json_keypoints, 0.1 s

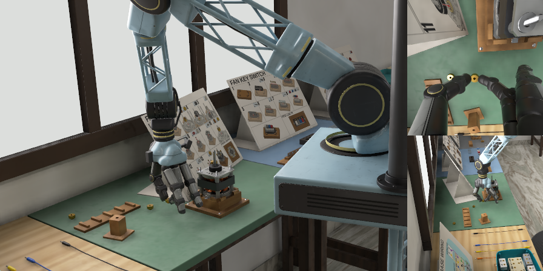R 640 -170 857, 0 0 -100, -92 38 0, 14, tips 0 -21 175, 30 101 175, 0 16 177, -30 95 176. Base. Camera -184 1257 1524, 42 -86 -29, -90 -42 -6
{"arm": {"points": [639.9, -170.6, 977.0, 655.7, -176.7, 857.0, 624.8, -163.8, 856.9], "thumb": [0.0, -20.5, 175.5], "index": [30.3, 100.8, 174.7], "middle": [0.0, 16.3, 177.4], "ring": [-30.3, 95.0, 176.0]}, "base": [0.0, 0.0, 0.000]}

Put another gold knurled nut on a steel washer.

{"arm": {"points": [638.1, -170.1, 999.6, 647.8, -173.1, 879.6, 629.0, -166.5, 879.5], "thumb": [0.0, -11.5, 172.2], "index": [30.3, 107.3, 170.1], "middle": [0.0, 3.8, 172.7], "ring": [-30.3, 94.9, 176.0]}, "base": [0.2, 0.0, 0.000]}
